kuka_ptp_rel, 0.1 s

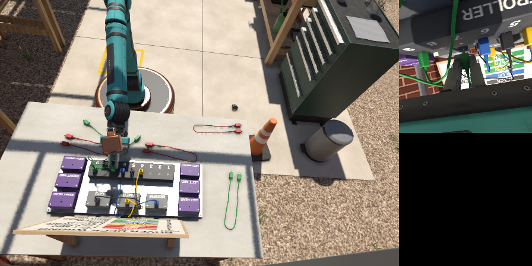R joints -15 -1 115 -41 9 44, 786 177 928, 84 13 -52, -15 99 0, 16. Camera 1151 457 1889, -53 4 -85, -15 98 14

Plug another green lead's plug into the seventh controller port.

PTP_REL {A1 0.02, A2 0.11, A3 0.14, A4 -1.09, A5 -0.20, A6 1.09}
GRIP(0.3)
